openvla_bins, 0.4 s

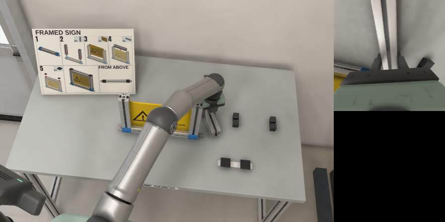R 179 11 1718, -2 54 84, 96 -22 16, 40. Camera 1475, 2 -54 -84

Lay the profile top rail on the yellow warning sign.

129 109 100 128 128 128 69
